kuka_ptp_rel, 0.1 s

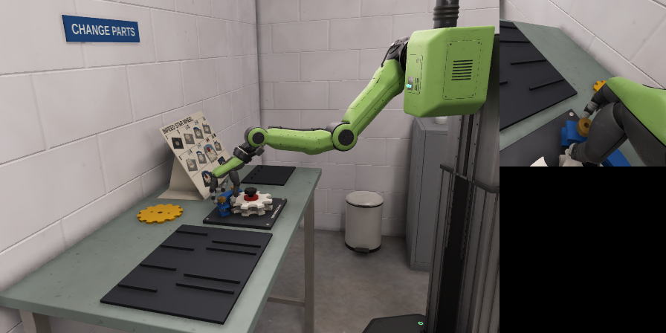R joints 39 -8 61 -59 2, 703 -50 66, 6 13 -99, 100 6 7, 24, tips 14 20 124, 15 75 125, 6 44 73, -10 40 65. Torso joints 785. Base. Camera 717 1096 512, -8 -95 -29, -99 10 -5

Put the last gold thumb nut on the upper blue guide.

PTP_REL {A1 -1.03, A2 0.09, A3 1.41, A4 0.39, A5 3.70}
GRIP(24.6)
